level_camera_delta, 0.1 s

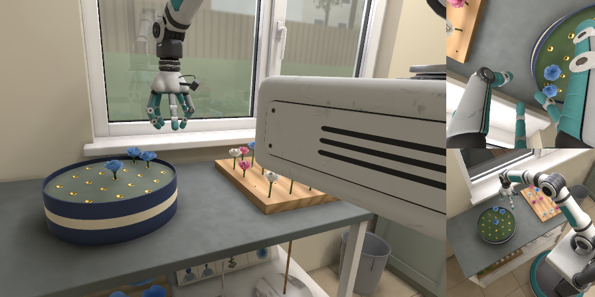R -153 146 761, -1 100 0, -100 -1 1, 56, tips 0 -35 147, 113 -36 129, 21 29 147, -21 29 147, -112 -36 130. Base. Camera 347, 1 28 96, 100 -3 0

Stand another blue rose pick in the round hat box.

R541500516500500500499t500500500i500500500m500500500r500500500l500500500
